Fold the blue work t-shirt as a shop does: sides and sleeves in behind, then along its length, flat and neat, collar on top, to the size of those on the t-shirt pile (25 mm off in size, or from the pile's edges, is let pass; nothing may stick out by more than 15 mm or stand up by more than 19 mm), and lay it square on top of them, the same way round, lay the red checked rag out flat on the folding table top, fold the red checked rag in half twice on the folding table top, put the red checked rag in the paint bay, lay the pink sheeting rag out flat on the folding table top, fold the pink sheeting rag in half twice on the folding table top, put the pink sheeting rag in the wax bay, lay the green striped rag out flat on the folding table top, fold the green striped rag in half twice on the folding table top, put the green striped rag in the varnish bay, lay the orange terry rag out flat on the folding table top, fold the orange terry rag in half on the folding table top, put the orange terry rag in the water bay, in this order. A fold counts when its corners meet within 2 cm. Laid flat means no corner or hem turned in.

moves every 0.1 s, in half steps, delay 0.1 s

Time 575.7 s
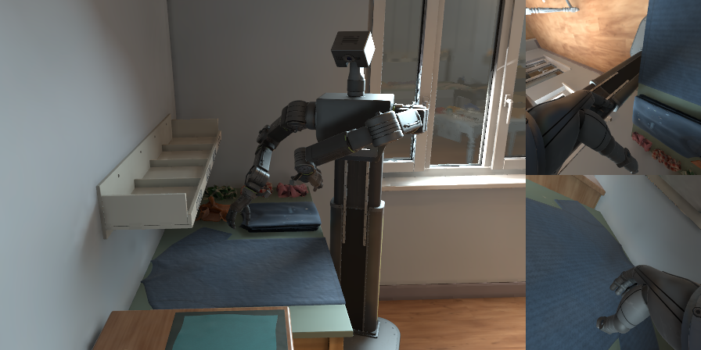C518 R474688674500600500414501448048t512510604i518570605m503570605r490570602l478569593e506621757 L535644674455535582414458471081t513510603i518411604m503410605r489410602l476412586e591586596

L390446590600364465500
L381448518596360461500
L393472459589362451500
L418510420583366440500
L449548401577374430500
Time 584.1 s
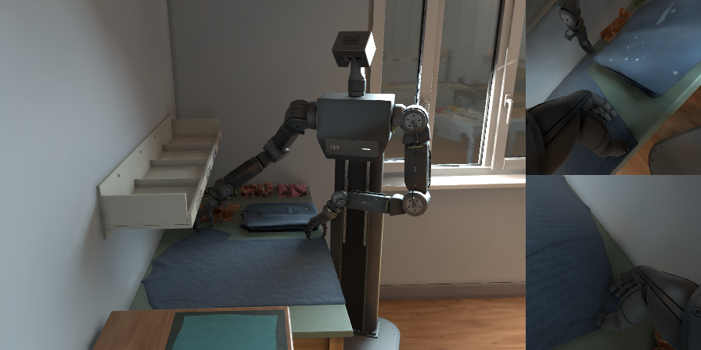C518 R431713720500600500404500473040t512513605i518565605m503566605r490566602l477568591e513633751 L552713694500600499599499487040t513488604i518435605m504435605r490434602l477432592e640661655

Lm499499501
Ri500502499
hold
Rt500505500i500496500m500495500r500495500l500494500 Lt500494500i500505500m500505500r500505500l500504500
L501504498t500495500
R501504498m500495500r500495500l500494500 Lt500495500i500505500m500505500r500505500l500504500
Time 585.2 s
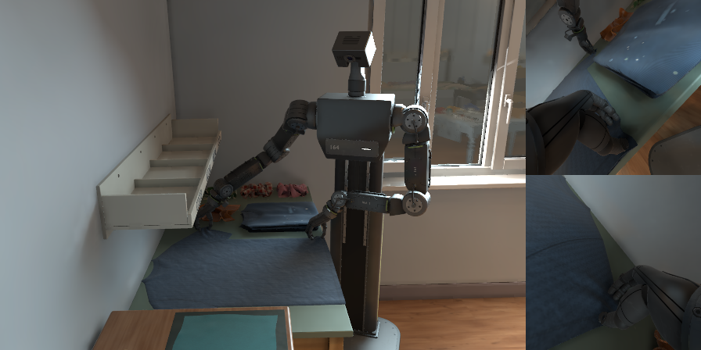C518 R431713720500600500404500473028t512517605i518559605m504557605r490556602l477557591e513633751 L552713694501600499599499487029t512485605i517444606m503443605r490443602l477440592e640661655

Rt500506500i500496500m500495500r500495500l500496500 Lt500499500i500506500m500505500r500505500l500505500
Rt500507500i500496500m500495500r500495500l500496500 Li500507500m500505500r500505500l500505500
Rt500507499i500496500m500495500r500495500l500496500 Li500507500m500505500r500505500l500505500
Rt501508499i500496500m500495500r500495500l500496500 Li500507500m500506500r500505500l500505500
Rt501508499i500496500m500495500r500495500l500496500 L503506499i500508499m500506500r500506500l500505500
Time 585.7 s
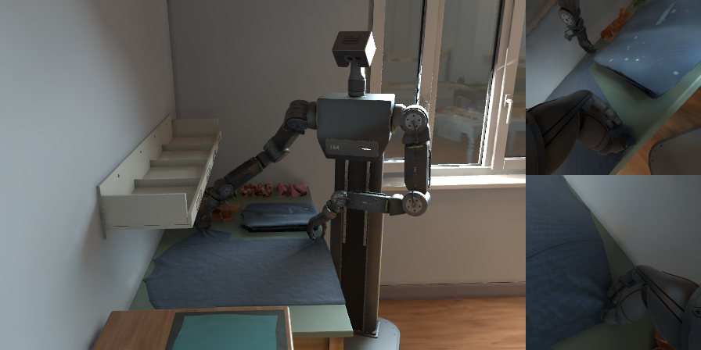C518 R431713720500600500404500473016t512523605i518553605m504550605r490549602l477551591e513633751 L552713694501600499599499487020t512483605i518452606m503449606r490451602l477448592e640661655

Ri500496500m500495500r500495500l500496500 Li500508498m500506500r500506500l500506500
Rt500505500i500496500m500495500r500495500l500496500 Li500507498m500506500r500506500l500506500
Rt500505500i500496500m500495500r500495500l500496500 Lm500506500r500506500l500506500
Rt500506500i500496500m500495500r500495500l500496500 Lm500506500l500506500
Rt500507499i500495500m500494499l500495500 Lt501493499m501501499
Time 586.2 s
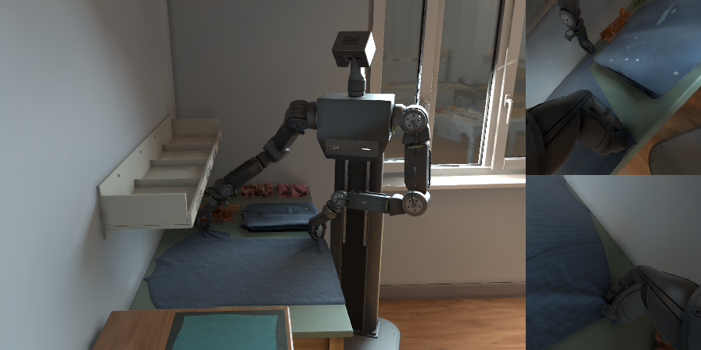C518 R431713720500600500404500473004t513528605i518546605m504542606r490540603l477544592e513633751 L552713694500600499599500487011t512484605i518462604m503458606r489460603l476457592e640661655

Rt500502499i500495500m500495499 Lt502479496i499507497m501504498
Ri500495499m500498499l500497500 Lt503467489i498513493m501507496
Ri500494498 Lt505463483i497517490m501510494l501501500
Rt501513497m500496498 Lm501509495
Rt503526490i499489495m501493496 Lt504466483m501509495
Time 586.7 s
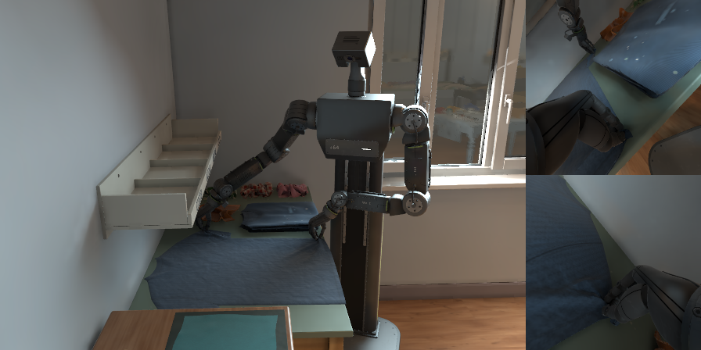C518 R431713720500600500404500473002t512527605i518542605m503541606r490538602l477540592e513633751 L552713694501600499599499487000t513474604i518463604m503461604r490461603l477460592e640661655

Rt505537481i498483491m501490494 Lt504467484m502510496
Rt505538480i497482491m501489494 Lm502510495
Lt504467483m501511495
Lt504466483
Rm500488493
Rt505537479i497481490m500487493
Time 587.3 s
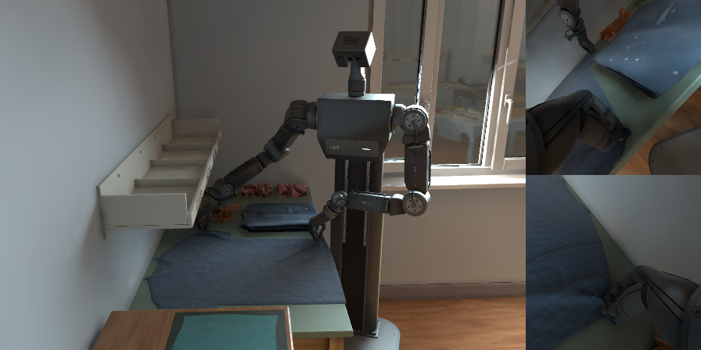C518 R431713720500600500404500473000t513529605i518542605m504542606r490539603l477540592e513633751 L552713694500600499599500487000t513473604i518462604m504462605r490461603l477460592e640661655

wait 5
R503498499499500502500 L501500498
R504490497499500506500 L502496496503498499500
R503476493499498511500 L501488494504498500500
R504460486500496518500 L502480490508498502500
R506446478501496522500 L503474488508500502500
R506438472502496525500 L505470485511500501500
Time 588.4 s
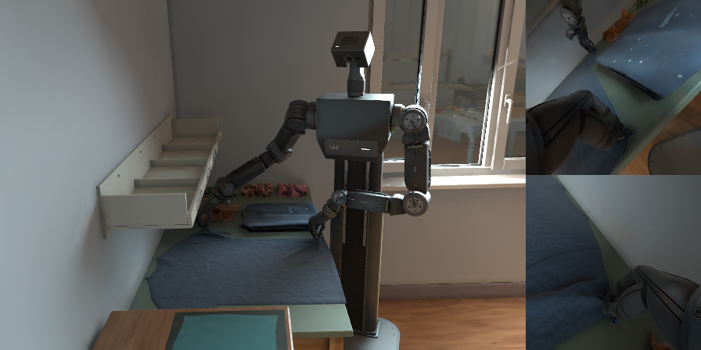C518 R431708718492600500405492471000t513529605i518542605m504542607r490539603l477540592e519634752 L552710693500600503599500488000t513472604i518462604m504461606r490461603l477460592e641660653

R504438464502496525500 L502468481511500501500t504467483
R502442457502496525500 L500468476509500500500
R502448448502496525500 L502472472509500500500
R505452443501496522500 L503476470507500499500m501511493
R505456438501496521500 L502478468509500500500
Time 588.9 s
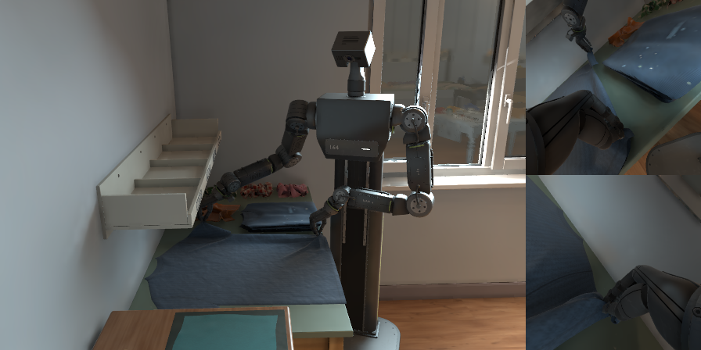C518 R431696709474597501408476468000t513530605i518542605m504543607r490539603l477540592e528640748 L552704688500600509599501488000t513471604i518462604m504461606r490461603l477460592e643660648

R506458435502496519500 L502480468
R504462434501496516500 L503482466506500501500
R505466432502496514500 L504482464506500501500
R504470429503496512500 L502484463508500502500
R505474427503496512500 L502486463506500501500
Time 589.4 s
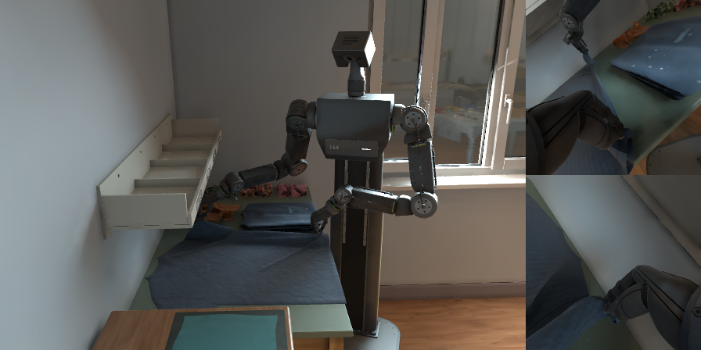C518 R432688694463593501413466465000t513530605i518542605m504543607r490540603l477540592e532647740 L552700681500599515599502488000t513471604i518462604m503461606r490461603l477460592e644658641

R503478427501496512500 L502488463507500499500
R502482430502496510500 L502488463
R501488450 L501492474504500500500
hold
hold
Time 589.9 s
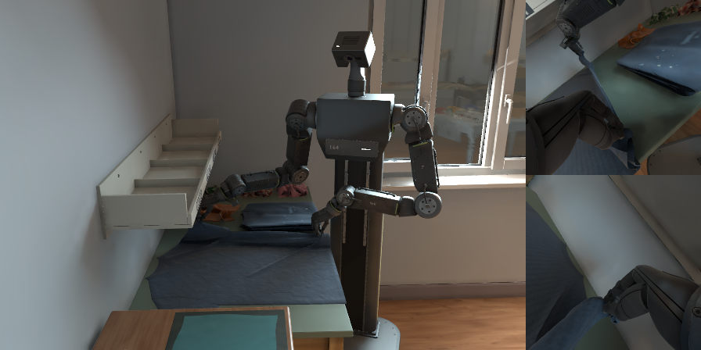C518 R432685684458591502415462463000t513530605i518542605m504543607r490540603l477540592e533652731 L552698675500598518599502488000t513471604i518462604m503461606r490461603l477460592e645656636

hold
hold
hold
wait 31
R505492476503498504500 L503494488502500501500e501492483
R507486452504496506500 L505490476504500502500
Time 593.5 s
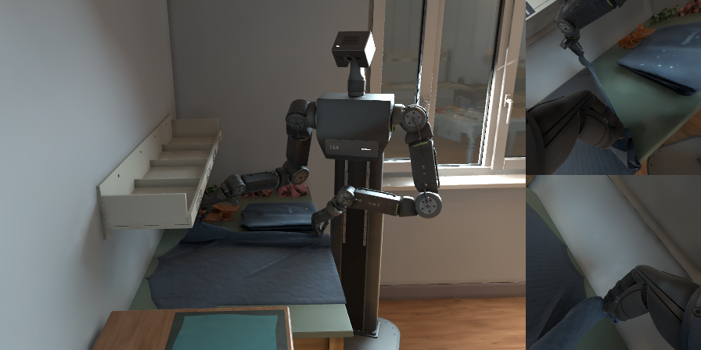C518 R432685684458591502415462463000t513530605i518542605m504543607r490540603l477540592e533653731 L552698675500598518599502488000t513471604i518462604m503461606r490461603l477460592e645656636

R505484432503496508500e493516464 L505490465506500501500
R506488426503496508500e482514467 L503492461506500501500
R504492425504498506500e474510475 L503496460506500501500
R503496427505498504500e470508475 L503500461506500501500
R503500428505498503500e465506475 L503500461507500499500
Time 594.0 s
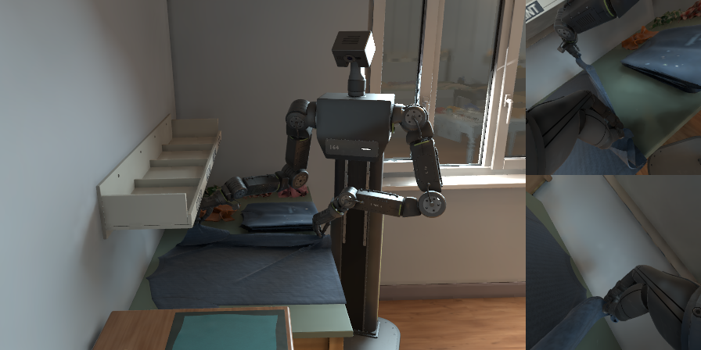C518 R432683668454589503418459460000t513530605i518542605m504543607r490540603l477540592e529655724 L552697668499598522599503488000t513471604i518462604m503461606r490461603l477460592e646653629

R503502427505496503500e461506475 L503500461507498499500
R502504424e455504474 L503500461506500501500
R502506424504498500500e452504471 L502502463506500501500
R502506426505498498500e459504461 L502502463506500501500
R503508428506498496500 L504504464506500501500
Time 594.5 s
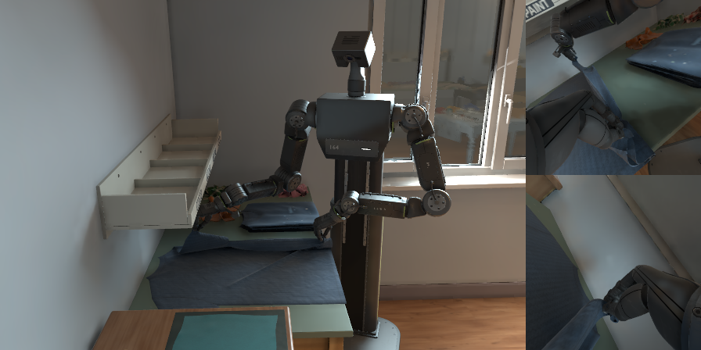C518 R432684654453588506419459457000t513530605i518542605m504543607r490540603l477540592e521657718 L553697661500596526599504488000t513471604i518462604m503461606r490461603l477460592e647650623

R505512427508498497500 L504506462506500501500
R507516428509498495500 L505508465506500501500
R506522430510498493500 L504510464507500499500
R503524431510500493500 L503512466507498499500
R502530435511500492500 L503516466507500499500
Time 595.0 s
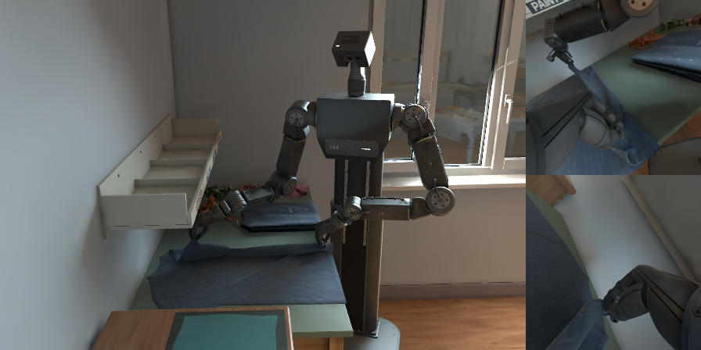C518 R433688639456589511418465454000t513530605i518542605m504543607r490539603l477540592e517658704 L553699653500595531599504488000t513471604i518462604m503461606r490461603l477460592e648646618

R502534435511500490500 L502518468506500501500
R503540437512502488500 L501520470506500501500
R503544442514502484500 L502524472508498502500
R502550448515504483500 L501526474509498500500
R502554457516504481500 L503530479509500500500
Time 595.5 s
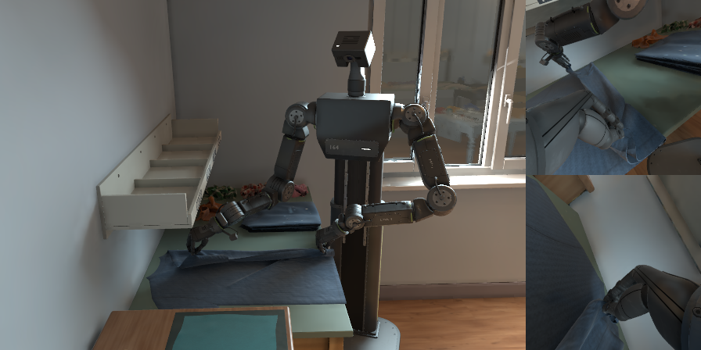C518 R433696627463591520415476452000t513530605i518542605m504543607r490539603l477540592e513657689 L553703647499593536599505489000t513471604i518462604m503461606r490461603l477460592e647644615

R502554468516504481500 L502530486509500500500
R501548478516504481500 L502526490508500502500
R501538487512504484500 L502520492506500501500
R501528494510504489500 L503516495
R501516498505502494500
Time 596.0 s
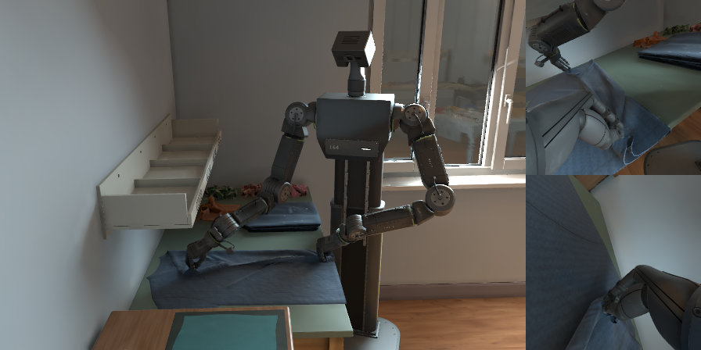C518 R434707621476592531412492453000t513530605i518542605m504542607r490539603l477540592e509654678 L553709644499591542599506489000t513471604i518462604m503461606r490461603l477460592e645644614

hold
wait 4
L501500503
hold
L500500504
hold
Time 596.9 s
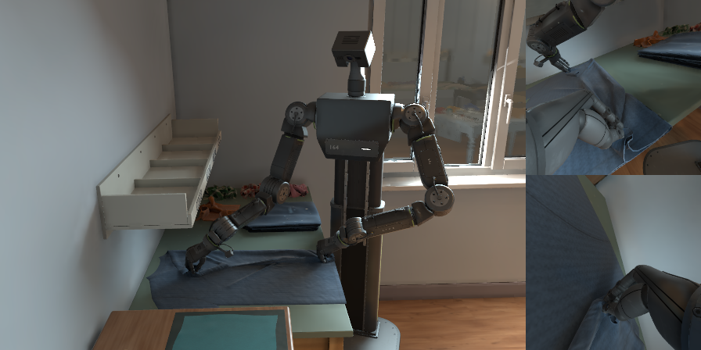C518 R434708621478592532412495454000t513530605i518542605m504542607r490539603l477540592e509654677 L553710644499591542599506489000t513471604i518461604m503461606r490462603l477460592e645644614

hold
hold
R503492504499500502500 L503496504
R502484505500498504500 L502492505502500501500
R501470512498496510500 L503486508
R501458521496494514500 L501482512
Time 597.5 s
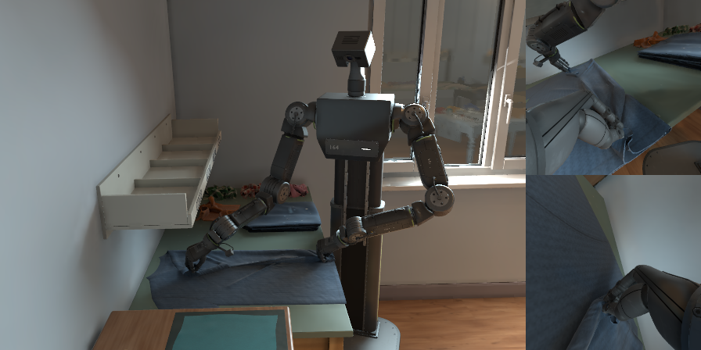C518 R434706621476592532412493453000t513530605i518542605m504542607r490539603l477540592e509654678 L553709645499591543599506489000t513471604i518461604m503461606r490462603l477460592e645644614

R500446529494494517500 L502476514
R501438536493494519500 L502472519
R501436540493492521500e511512567 L501470521
R503438546491492520500e511510571 L502472523
R502444552489494519500e511508576 L503472526
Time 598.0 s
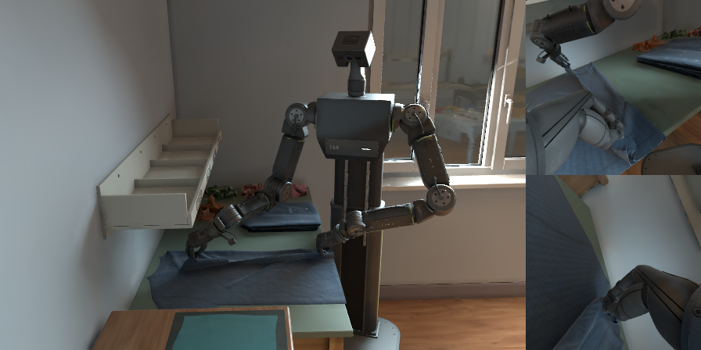C518 R433693629461589525417478449000t513530605i518542605m504542607r490539603l477540592e512657691 L553703648499591543599506489000t513471604i518461604m503461606r490462603l477460592e647644614

R502448558488496516500 L504474530
R499454564487498514500 L502476534496500500500
R500458566486498511500 L501478536494500499500
R498462570486500511500i497481490 L500480538489500499500
R500468571486502511500 L500482538489500499500e498510514
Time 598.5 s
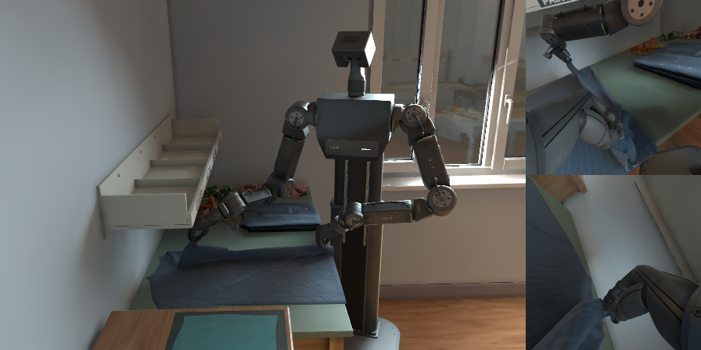C518 R433685640454587516420467450000t513530605i518542606m504542607r490539603l477540592e515658706 L553699654500592540599505489000t513471604i518461604m503461606r490462603l477460592e648646617

R501476573489502508500 L500486538488500501500
R504484572491502505500 L500490538
R503496574 L502496538496500500500
R503504574498502499500 L502502538
R503514574501502498500 L502508538
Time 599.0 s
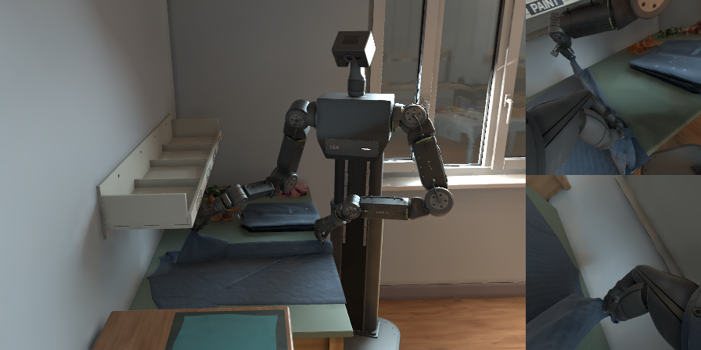C518 R433683655451586511421461453000t513530605i518542606m504542607r490539603l477540592e520656719 L553697662500594535599505489000t513471604i518461604m503461606r490462603l477460592e647649621

R501520569502502496500 L501514536
R499528546507502494500 L502518525502500501500
R500532515512502493500 L502520510506500501500
R499532478518500491500e471504473 L503518493511500501500
R500528447520500490500 L502514477515500500500
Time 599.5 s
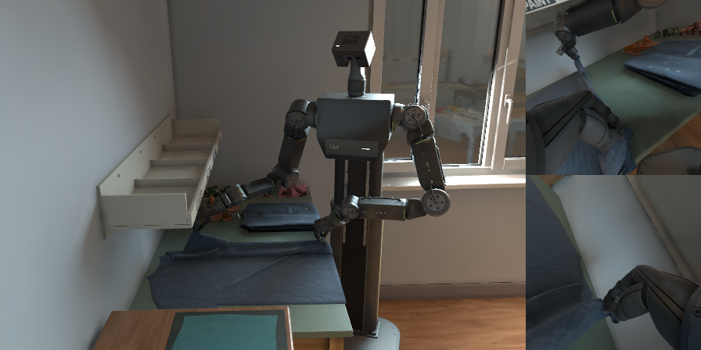C518 R432689663455588517419467452000t513530605i518542606m504542607r490539603l477540592e520654723 L553701666500593537599505489000t513471604i518461604m503461606r490462603l477460592e647650624

R501526432523500489500 L503512470518500500500
R503526428523502489500 L502512468520500500500
R502528430521504488500 L502514468520500500500
R503530433519504487500 L500516467517500501500
R501534436520506485500 L501518470517500501500
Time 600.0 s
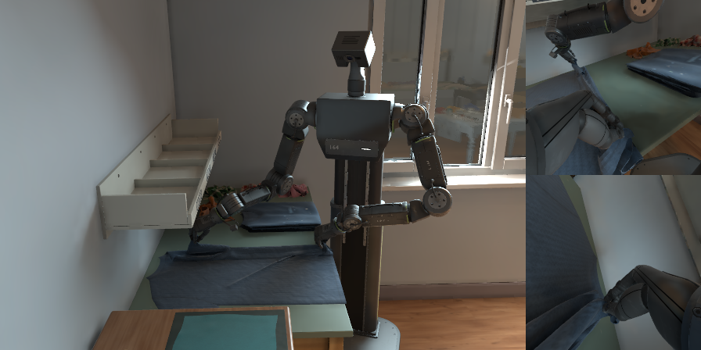C518 R432695649462587531416482449000t513530605i518542606m504542607r490539603l477540592e513657708 L553704660499587549599507489000t513471604i518461604m503461606r490462603l477460592e645646617

R500538438518506484500 L503520470515500500500
R500540438518508484500 L503522470515500500500
R500542438517508483500 L503522470513500500500e486492487
R500540443514508484500 L501522474513500500500e487498494
R500534452513506486500 L501518478511500501500
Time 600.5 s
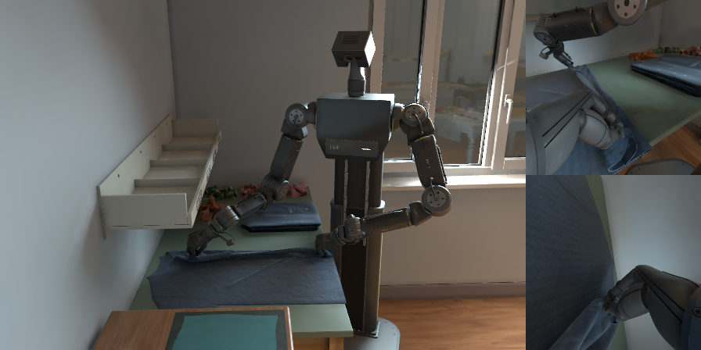C518 R432704637474586545412498453000t513530605i518542606m504542607r490539603l477540592e508656689 L553708654500581558599508490000t513471604i518461604m503461606r490462603l477460592e643644614

R502528463510506489500 L502514486509498500500
R502518477506504492500 L502510490
R503510488
L501504498502500501500
hold
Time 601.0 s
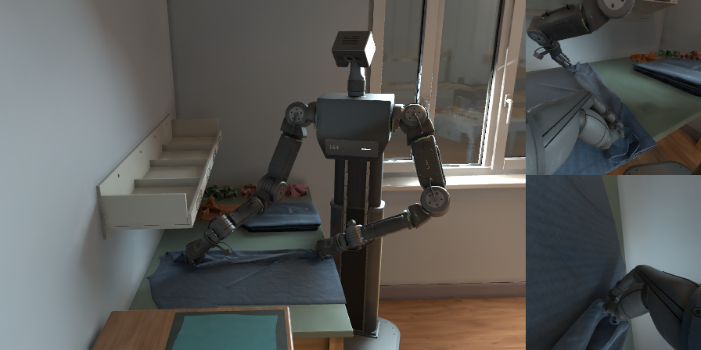C518 R433708632480585549411505455000t513530605i518542606m504542607r490539603l477540592e506654680 L553710652499579562599508491000t513471604i518461604m503461606r490462603l477460592e643645615

hold
hold
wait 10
R502494501499498502500 L502498501498500499500
R502488501496498505500 L504494502496500500500
R503476504491494509500 L504490502491500500500
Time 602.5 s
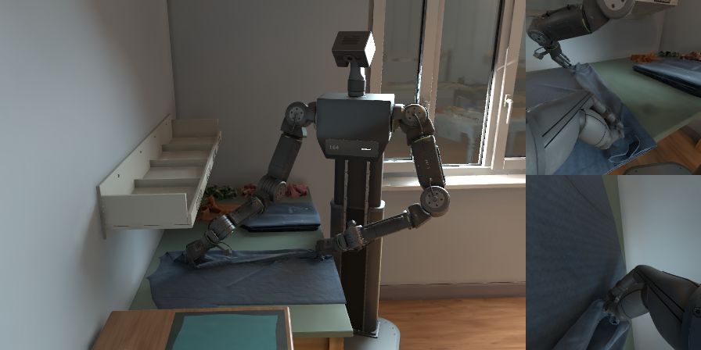C518 R433707631479585549411504455000t513530605i518542606m504542607r490539603l477540592e506654681 L553710652499579562599508491000t513471604i518461604m503461606r490462602l477460592e643645615

R504466506487492514500 L502484501489500499500
R506454511482490520500 L501480503485500500500
R506446516478488523500 L502474505483502499500e499478473
R507440523476488524500 L503470508482502500500e500478476
R505436527474488523500 L503468508482502500500e502482481
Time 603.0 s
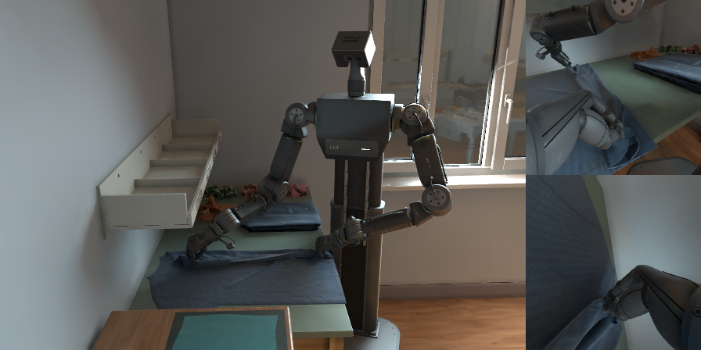C518 R433699633465587536415487449000t513530605i518542606m504542607r490539603l477540592e510657692 L553706652500585553599507489000t513471604i518461604m503461606r490462602l477460592e643642610

R507430532473488525500 L503466512480502500500e506490492
R506428538474490523500 L501464512478500499500e507498499
R504428548473492520500 L500462515478500499500e508504506
R502430558475494517500 L500462520480498500500e508510511
R500434566478496514500e514486588 L500464524484500501500
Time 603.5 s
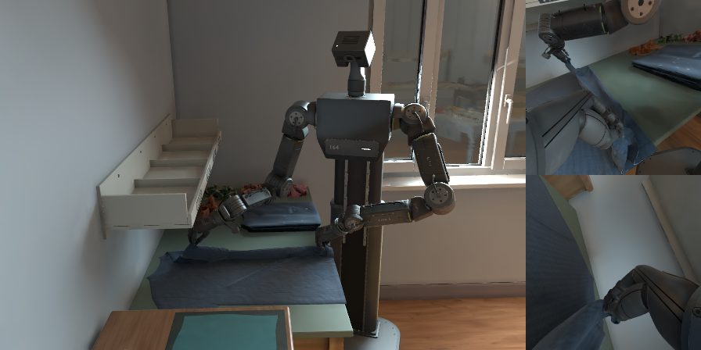C518 R433686639452586518422467448000t513531605i518543606m504542607r490539603l477540592e514657709 L553700654501591541599505488000t513471604i518461604m503461606r490462603l477460592e645641610

R500438575482498511500 L501468527486500502500
R500444580484498510500 L503472532487500500500
R500450586485500508500 L503474537487500500500
R500458590485502508500 L502478538487500500500
R501464593486502507500 L503480541488500501500
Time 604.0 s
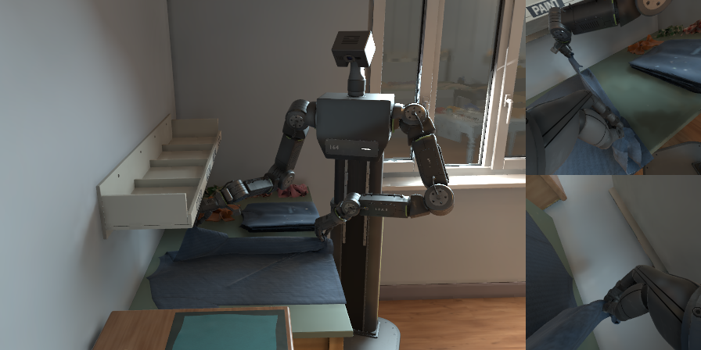C518 R432673656445584505425454452000t513531605i518543606m504542607r490539603l477540592e518653726 L553693660500595531599504488000t513470604i518461604m503461606r490462603l477460592e645645614

R502474596486502507500 L502486543487500500500
R503484598484502506500 L503492546487500500500
R504494599482504505500e554468563 L502498547485500500500
R505500597483504503500e553468556 L500502551485500500500
R508506596482504500500e553468551 L502506552482500500500
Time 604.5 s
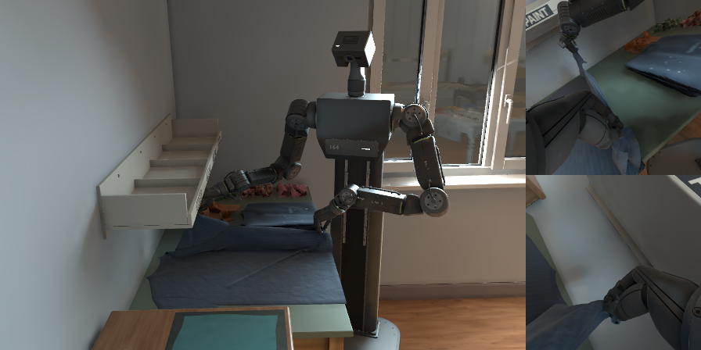C518 R432670674443582497426447458000t513531605i518543606m504542607r490539603l477540592e528646740 L553692668500597522599502487000t513470604i518461605m503461606r490462603l477460592e643650621

R508510596481504498500e551468546 L502508552482500500500
R508516596479504497500e547468542 L502512552482500500500
R506522596480504495500 L502516552485500500500
R504526586482504496500 L502518547487500500500
R505526575485504495500 L501516540487500500500
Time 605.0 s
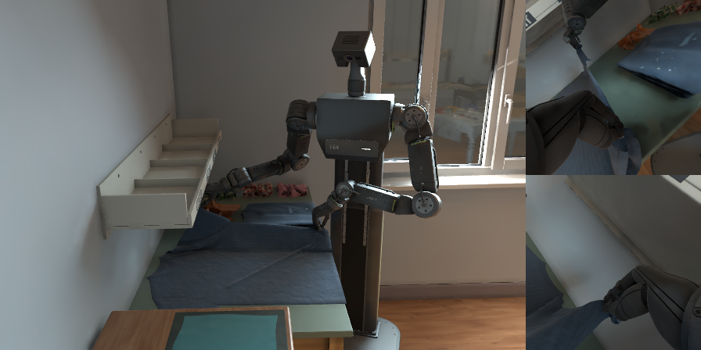C518 R433674693444582487424443468000t513531605i518543606m504542607r490539603l477540592e537639749 L553694678501599511599501487000t513470604i518461605m503461606r490461603l477460592e639655631

R502522556 L502514529
R502516538493502497500 L501510521493500501500
hold
R501504507
hold
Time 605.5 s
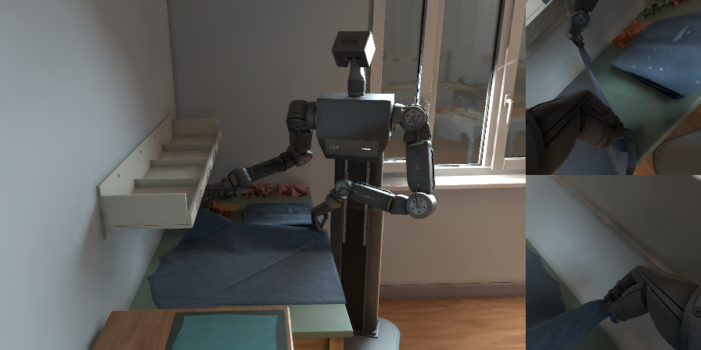C518 R433677703446582482422443473000t513531605i518543606m504542607r490539603l477540592e539637751 L553697684500600505599500487000t513470604i518461605m503461606r490461603l477460592e638657636

L503500499
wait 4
L504500497
hold
hold
hold
R503504504 L501504503498498499500
R500512509499500497500 L500510509496498500500
